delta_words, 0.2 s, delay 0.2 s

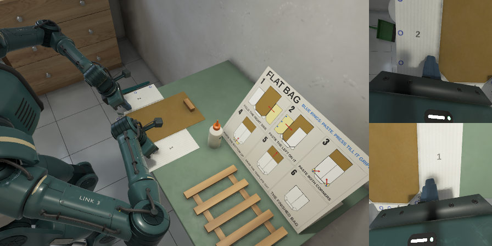R -104 821 525, 29 92 27, 66 1 -75, 0. L -217 821 723, 36 92 15, 36 2 -93, 0. Base. Camera 837, 1 79 62, 100 -1 0

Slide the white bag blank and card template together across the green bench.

R right 13 down 10 near 27 tipnear 1 open 1 L right 11 down 9 near 29 tipnear 1 tipleft 1 B500500500
